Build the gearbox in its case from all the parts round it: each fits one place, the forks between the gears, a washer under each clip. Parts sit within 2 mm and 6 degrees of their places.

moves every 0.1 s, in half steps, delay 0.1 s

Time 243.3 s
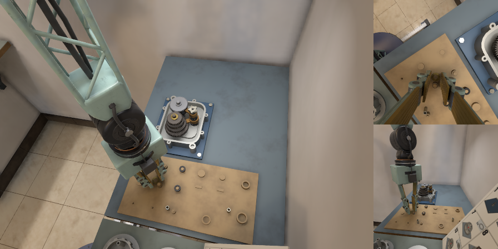C557 R462676317501600500582499557026e451473308

R500510500
R499512499
R499514499
hold
R500514500500500500496
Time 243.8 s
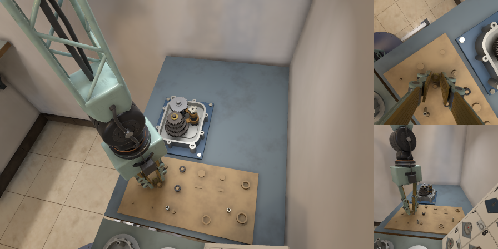C557 R462676317502600500582499557026e452474309

hold
hold
hold
hold
hold
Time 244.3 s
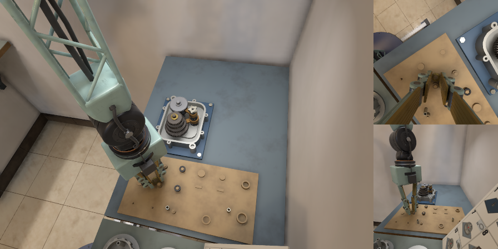C557 R462676316502600500582499557023e452474309

R501514501500500500496
hold
hold
hold
hold
hold
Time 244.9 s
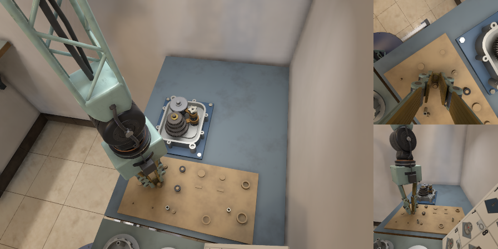C557 R462676317502600500582499557019e452474308

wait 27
R500516500
hold
hold
hold
hold
hold
hold
hold
hold
hold
hold
hold
hold
hold
hold
hold
hold
hold
hold
R500510500
R500506500
R499504501
hold
R498504506
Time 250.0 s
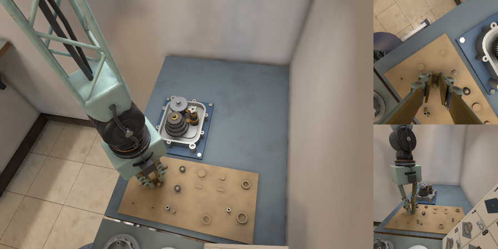C557 R462676317502600500582499557019e451474308

R498506506
R496506507
R498506506
R499504504
R500502503
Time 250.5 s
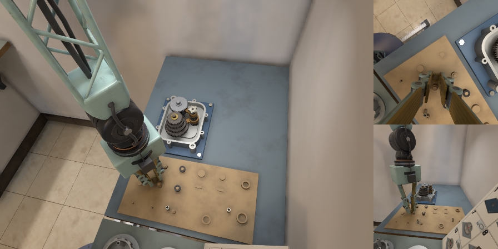C557 R461676318502600500582499557019e451474309

R501500501
R501498501500500500508
hold
hold
hold
